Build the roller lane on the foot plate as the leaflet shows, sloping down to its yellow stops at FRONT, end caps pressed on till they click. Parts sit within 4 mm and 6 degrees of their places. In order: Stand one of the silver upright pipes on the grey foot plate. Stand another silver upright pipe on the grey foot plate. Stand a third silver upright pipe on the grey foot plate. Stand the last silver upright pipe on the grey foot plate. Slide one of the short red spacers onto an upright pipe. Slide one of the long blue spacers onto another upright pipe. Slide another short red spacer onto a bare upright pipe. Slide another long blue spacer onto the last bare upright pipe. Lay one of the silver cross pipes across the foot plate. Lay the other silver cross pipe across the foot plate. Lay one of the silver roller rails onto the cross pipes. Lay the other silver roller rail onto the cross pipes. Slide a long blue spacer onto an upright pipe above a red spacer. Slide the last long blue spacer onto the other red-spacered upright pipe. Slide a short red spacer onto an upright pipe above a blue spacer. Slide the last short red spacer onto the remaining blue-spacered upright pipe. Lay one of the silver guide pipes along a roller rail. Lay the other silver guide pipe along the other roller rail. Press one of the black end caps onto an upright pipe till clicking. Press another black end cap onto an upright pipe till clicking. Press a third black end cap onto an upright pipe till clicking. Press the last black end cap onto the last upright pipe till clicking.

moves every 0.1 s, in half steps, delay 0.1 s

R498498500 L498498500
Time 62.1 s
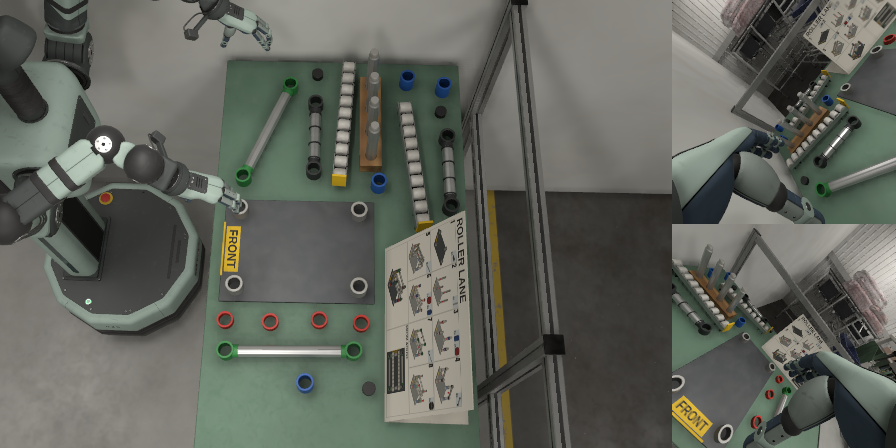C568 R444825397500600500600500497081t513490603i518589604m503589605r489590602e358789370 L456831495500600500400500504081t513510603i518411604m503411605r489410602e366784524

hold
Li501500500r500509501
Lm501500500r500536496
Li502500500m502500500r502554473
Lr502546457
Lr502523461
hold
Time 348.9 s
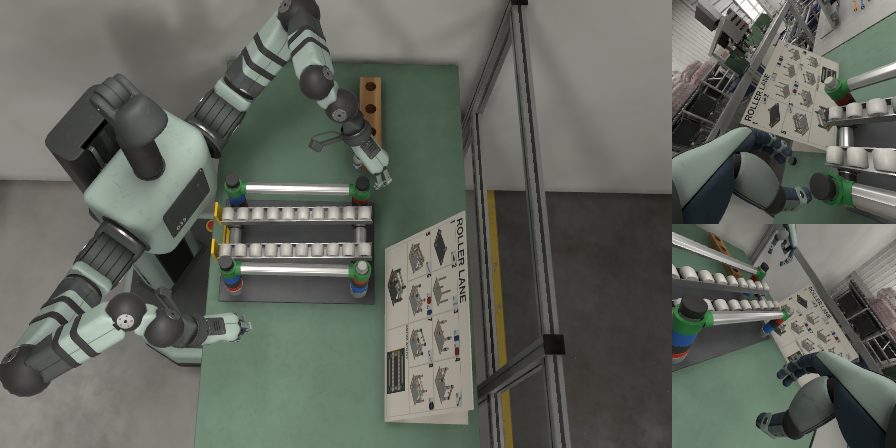C568 R451854335499600499597501524046t512510604i520568605m506568605r492534556e366820309 L530848422500600500425500566047t513491605i520432605m505431605r492465550e487808496

L600470478r500501504e524482429
L602474480e527488420
L602474480e524488411
L600474478500500498500r500500501
L600478478
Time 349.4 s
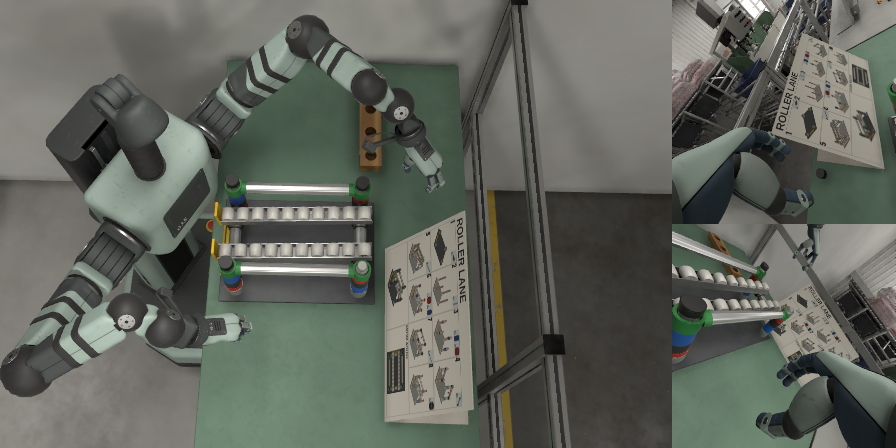C568 R451854335499600499597501524046t512510604i520568605m506568605r492534556e366820309 L557840416499600501425499566049t513492604i520430605m505430605r492466555e493804473

L598490480498498500500e520520367
L591504483498498498500e524544380
L567532488500500496500e528550434
L541568493500500498500e529542489
L523594503e526528533
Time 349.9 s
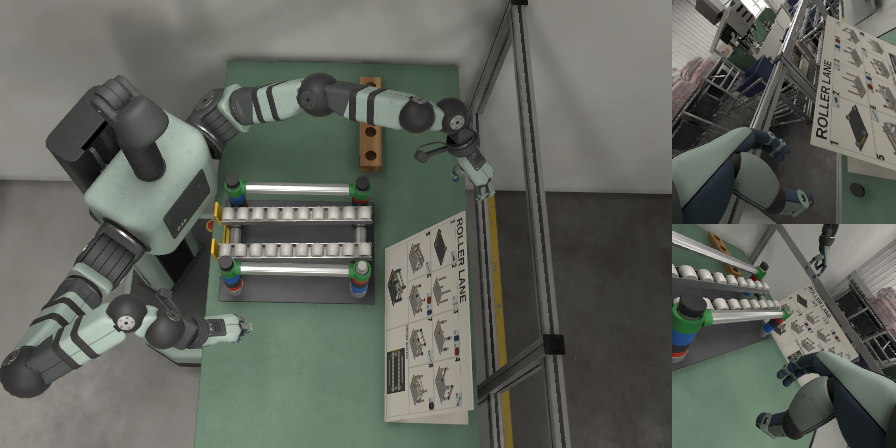C568 R451854335499600500597501524046t512510604i520568605m506568605r492534556e366820309 L580844410500600501425499567049t513492604i520430605m505430605r492466555e500813450

L509606507
L498606504
L494606503
L494608503
L496606502
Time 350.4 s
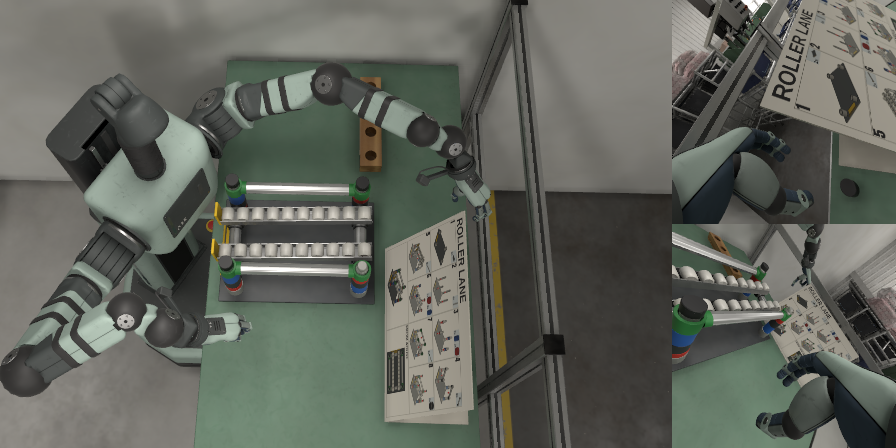C568 R451854335499600499597501524046t512510604i520568605m506568605r492534556e366820309 L582873411500600501425499566049t513492604i520430605m505430605r492466555e505821465

L496600502
L496588502
L496562502
L496536500
L498516498
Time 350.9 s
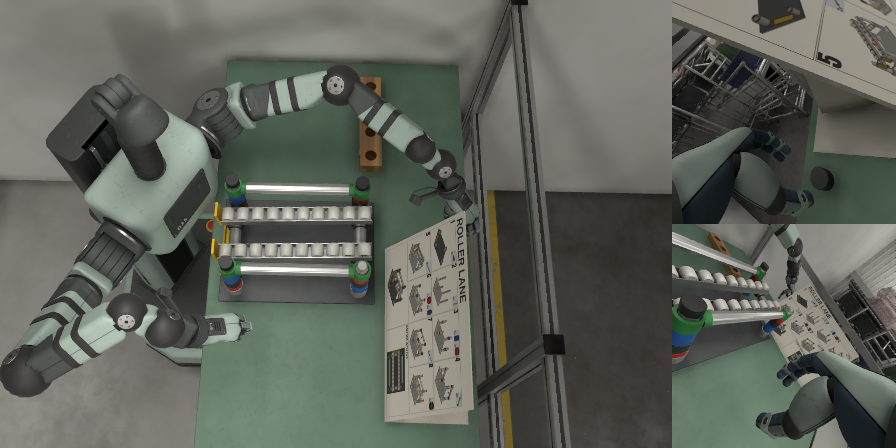C568 R451854335499600499597501524046t512510604i520568605m506568605r492534556e366820309 L582895411500600500425500566049t513492604i520430605m505430605r492466555e509829468

hold
hold
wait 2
L498504502
L498512500
L498528500
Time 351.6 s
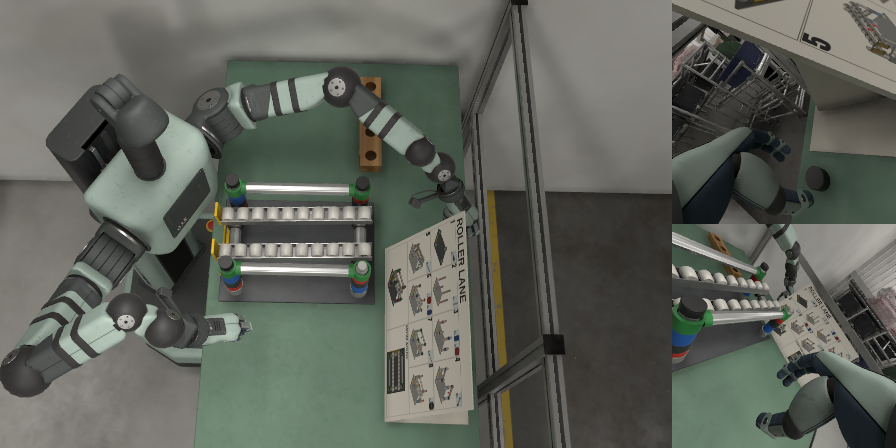C568 R451854335499600499597501524046t512510604i520568605m506568605r492534556e366820309 L582897410500600500425500566049t513492604i520430605m505430605r492466555e509830467

L498540500
L498544502e510532499
L498542500
L498532502
L498520502
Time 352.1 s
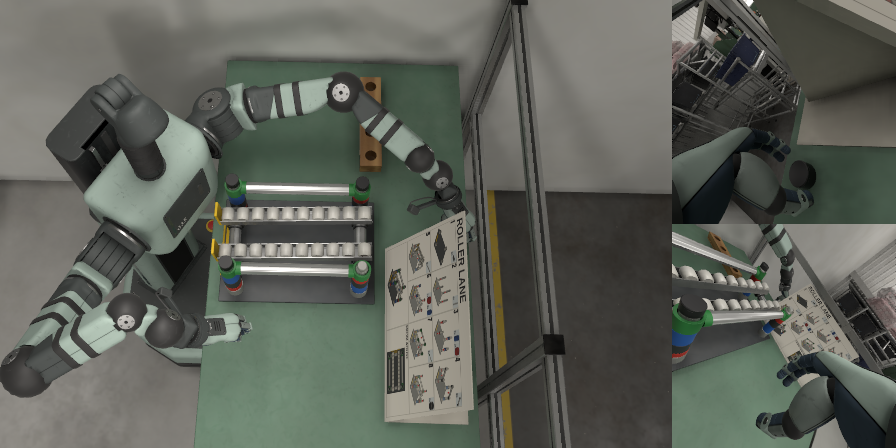C568 R451854335499600499597501524046t512510604i520568605m506568605r492534556e366820309 L582908410500600500425499566049t513492604i520430605m505430605r492466555e511837467

L498508502
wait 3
Lt500498500i500502500m500502500
Lt500494500i500505500m500505500
Lt500491500i500509500m500508500
Lt500489500i500511500m500510500
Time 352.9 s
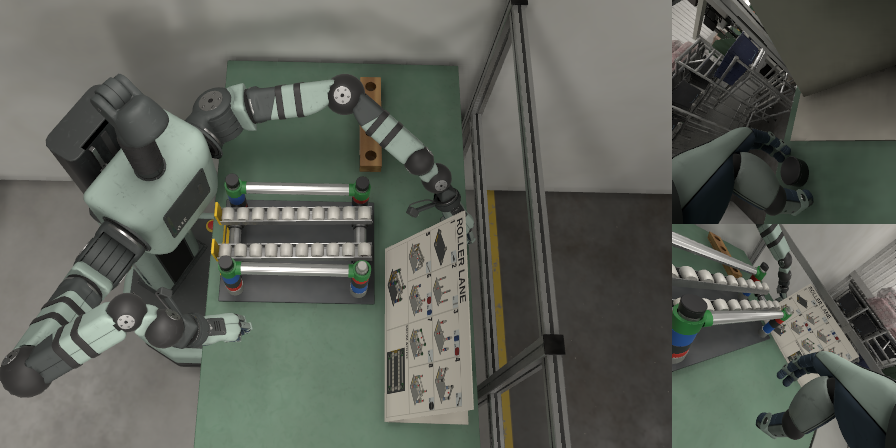C568 R451854335499600499597501524046t512510604i520568605m506568605r492534556e366820309 L582910410500600500425500566044t513489604i520433605m505433605r492466555e511837467

Lt500489500i500512500m500511500
Lt500490500i500511500m500512500
Lt500495500i500507500
Lt501494498i499503499m500501499r500500499
Lt502485495i499505497m500502497r500500497
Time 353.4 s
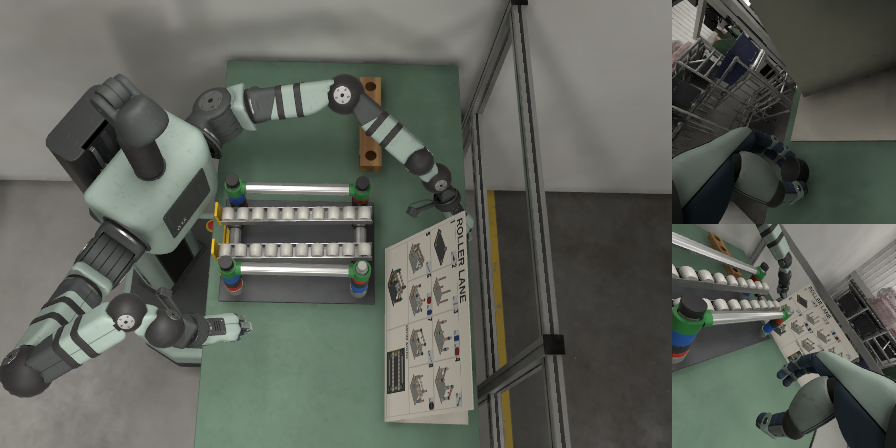C568 R451854335499600499597501524046t512510604i520568605m506568605r492534556e366820309 L582910410500600500425500566025t512482605i521444606m505445606r492466555e511837467

Lt502482494i499506497m500503496
L498496500t501487497i499506498m500503498
L496486500t501487497i498510498m500507498r500500498
L494472503498498500500r500500498
L487452506498494500500r500500498
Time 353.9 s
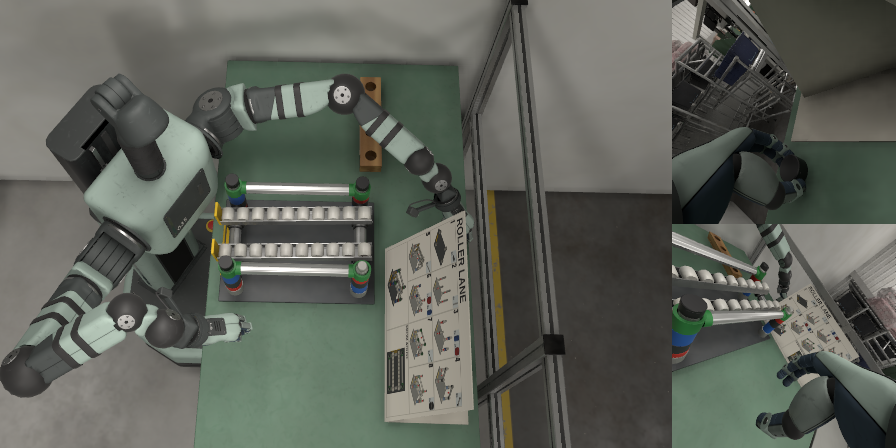C568 R451854335499600500597501524046t512510604i520568605m506568605r492534556e366820309 L581908410500600500425500566024t513479604i520442605m505444605r492466552e511836468

L475432509500492500500
L459416515500490500500i499509498m500505499r500500498
L448410518500486500500
L442410519500484500500t502485496m500506498r500500498
L442412519500486500500t502483495i499510497m500507497r500499498
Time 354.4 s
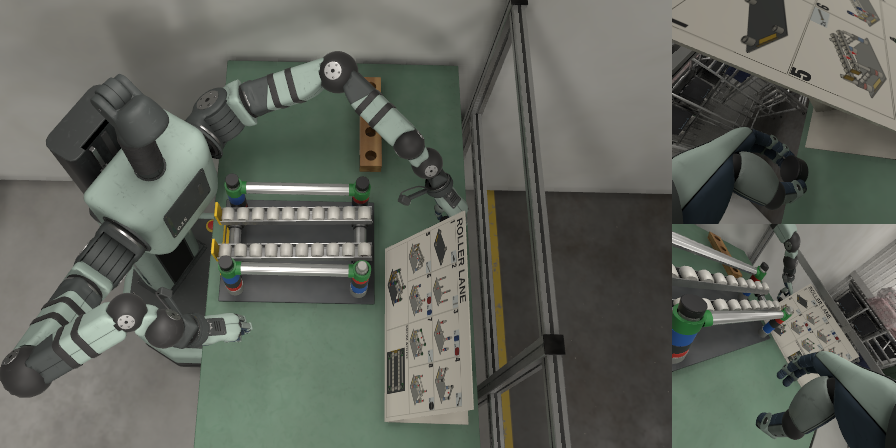C568 R451854335499600499597501524046t512510604i520568605m506568605r492534556e366820309 L572888413500600499419500558024t513480604i520443606m505444605r492466549e504822478

L442412519502486502500t502481495i499511497m500508497e471460528
L442414519502484502500t502480494i499512496e470462522
L440416519500484500500r500499499
L438418519500486500500
L440424521500488502500
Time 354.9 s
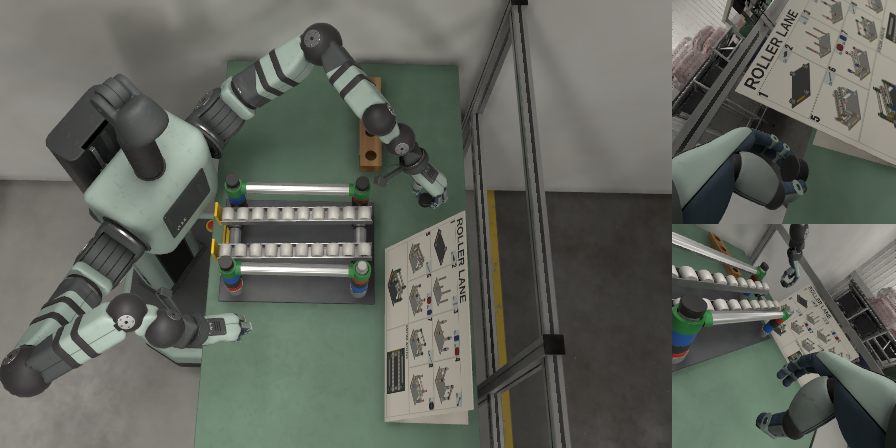C568 R451854335499600500597501524046t512510604i520568605m506568605r492534556e366820309 L556865418500600499411501546023t513479604i521443605m505445605r492464547e495811486

L446438519500490502500
L459464513502492500500
L473488509t502483496i498510498m500506498
L487498506t502486497i498508498m500505498
L496498502500500502500
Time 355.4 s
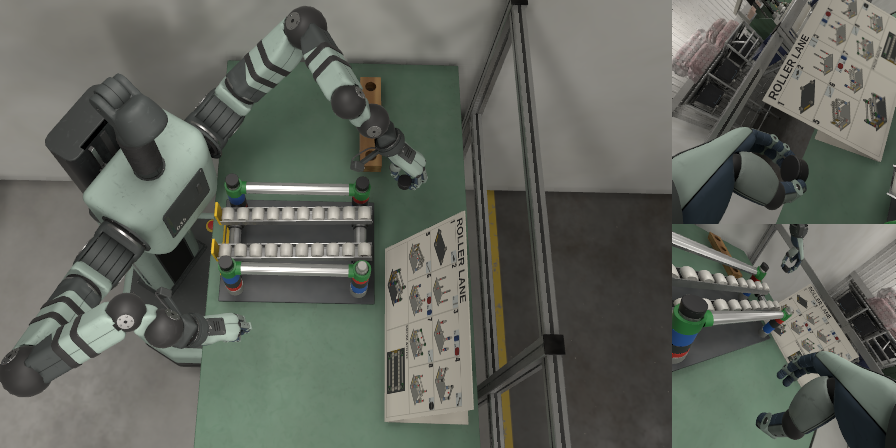C568 R451854335499600500597501524046t512510604i520568605m506568605r492534556e366820309 L545855422500600500408500540023t513479604i521443605m505445605r492464547e490807489

hold
hold
hold
B501493500
B503481500
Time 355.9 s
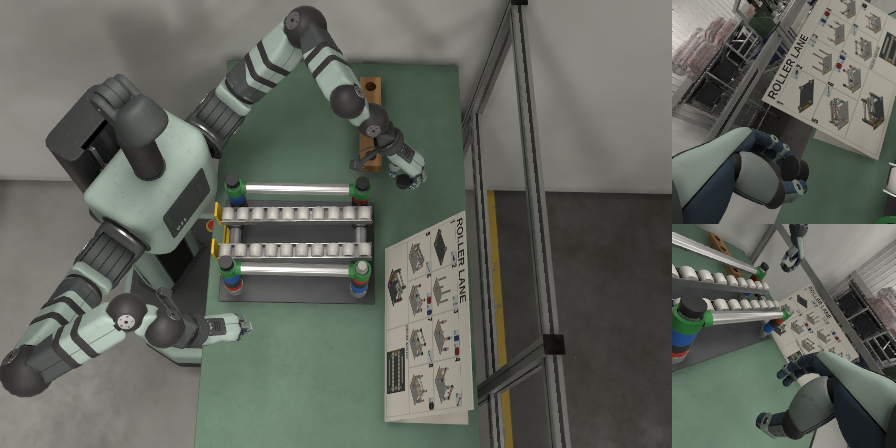C568 R451854335499600499597501524046t512510604i520568605m506568605r492534556e366820308 L545854422499600500408499540023t513480605i520443605m505445605r492464547e490806488

B506467501
B507456501
B509447501
B509443501
B510441501
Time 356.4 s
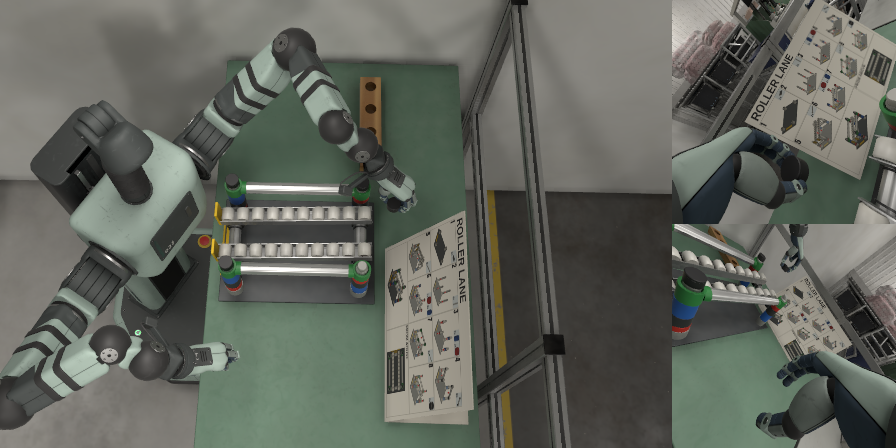C568 R443854314499600500597501524046t512510604i520568605m506568605r492534556e357820285 L537854401500600500408499539023t513480605i520443605m505445605r492464547e480806465

B509443501
B509449501
B507457500
B505467500
B503480500
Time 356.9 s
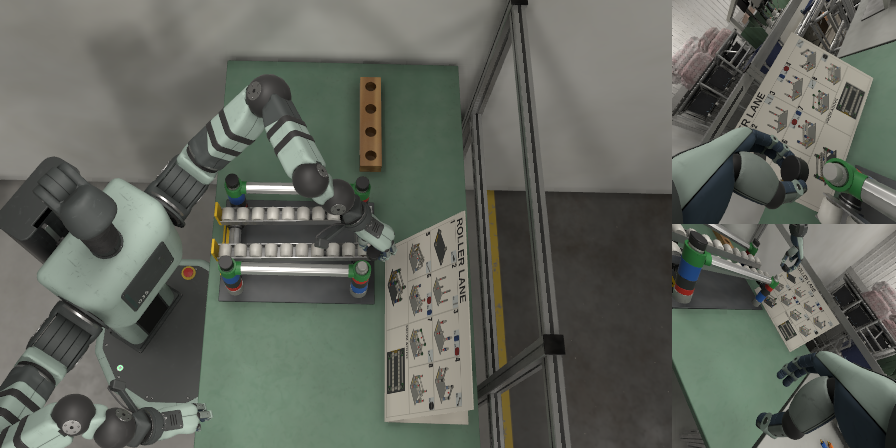C568 R432854288499600500597501525046t512510604i520568605m506568605r492534556e347820261 L526854375500600501408499539023t513480605i520443605m505445605r492464547e470807442

hold
L501502510498500500500
hold
hold
hold
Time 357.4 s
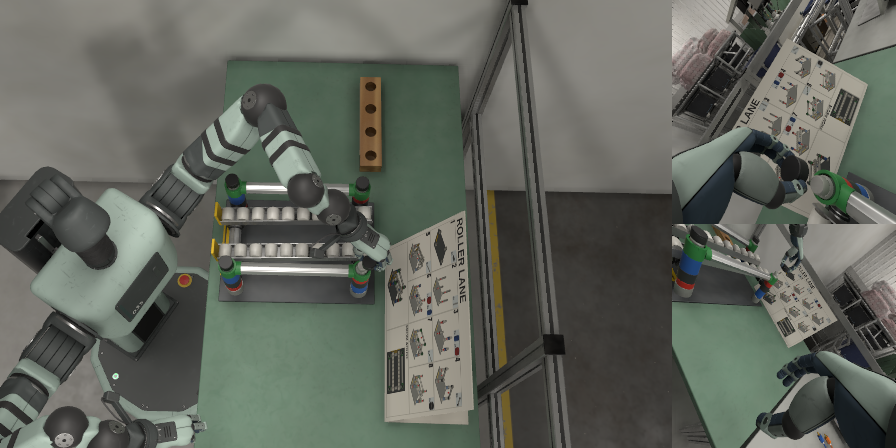C568 R432854287499600499597501525046t512510604i520568605m506568605r492534556e347820260 L526855374499600500408500539023t513480605i520443605m505445605r492464547e469807440

hold
L498498500t502485496i499509498m500504499
hold
hold
hold
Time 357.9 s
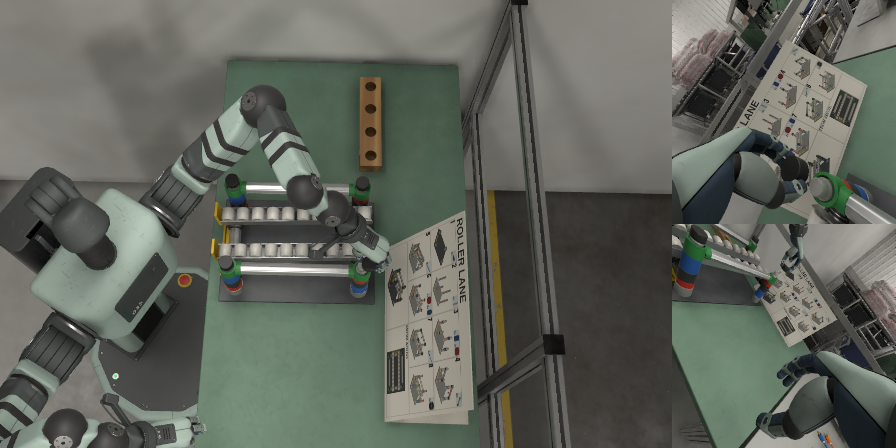C568 R432854286499600500597501525046t512510604i520568605m506568605r492534556e347820260 L525855373500600500408500539023t513480604i521443606m505444605r492464547e469807440

L491504505500498500500
L483510508500496500500
L483514508500496500500
L485514508500496500500
L491510505
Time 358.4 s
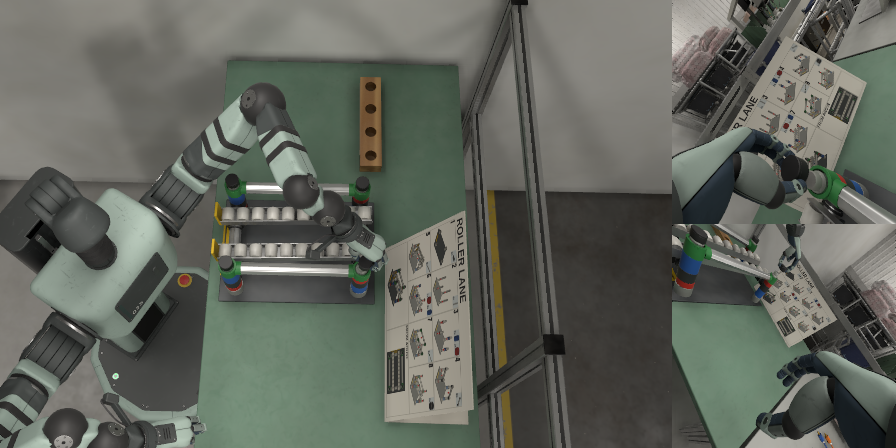C568 R432854286499600500597501525046t512510604i520568605m506568605r492534556e347820260 L522857374499600500407500537023t513479604i521443606m505444605r492464547e469807442

hold
hold
hold
L498500502
L498504502
L498508502
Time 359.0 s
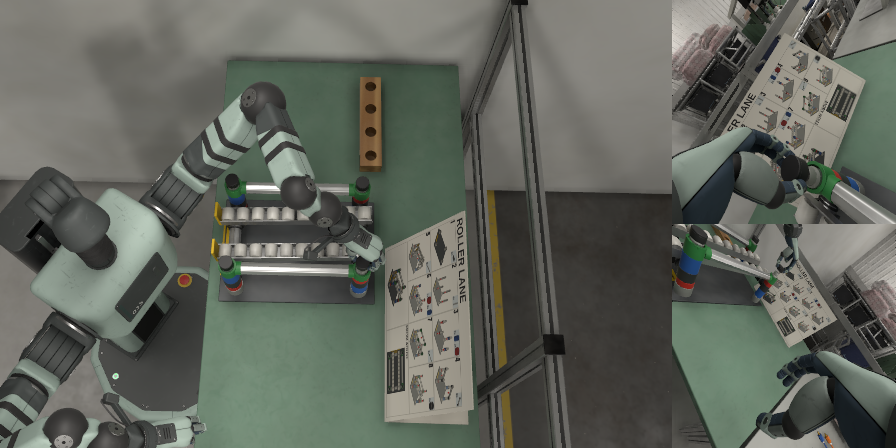C568 R432854286499600500597501525046t512510604i520568605m506568605r492534556e347820260 L522858375500600500407500536023t513479604i521443606m505444605r492464547e469808442

L498510502
L498510500
L500508500
L500508500
L498508502
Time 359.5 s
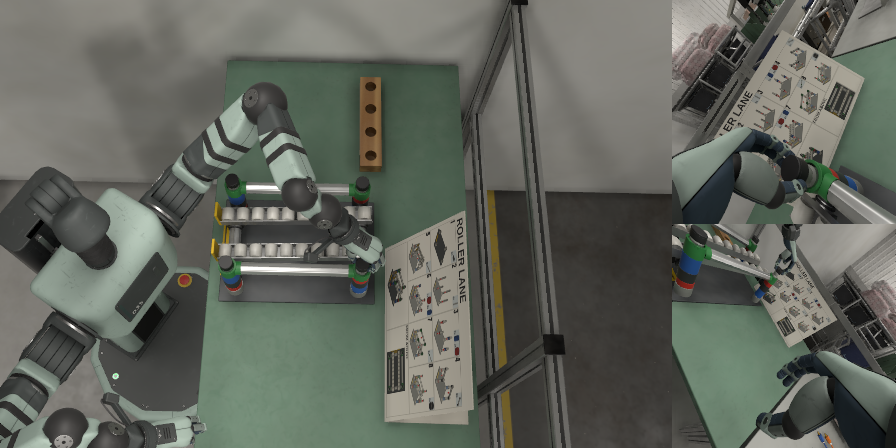C568 R432854286499600499597501525046t512510604i520568605m506568605r492534556e347820260 L522861375499600500407499536023t513479604i521443606m505444605r492464547e470809443

L496508502
L498508502
L498508500
L498508500t503486496i498510497
L498508500
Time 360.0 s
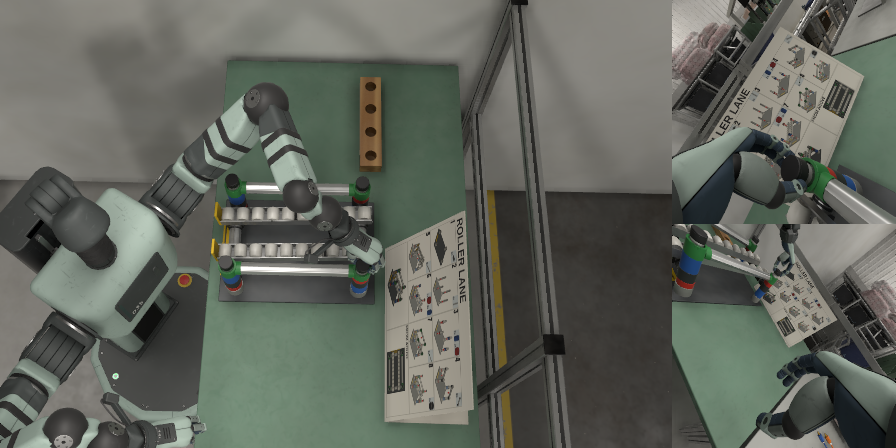C568 R432854286499600499597501525046t512510604i520568605m506568605r492534556e347820260 L522864375499600500407499536023t513479604i521443606m505444605r492464547e471810443

L498508502
L498506502
Lt502485496
Lt502483495i498511497m499506498
Lt502481495i498512497
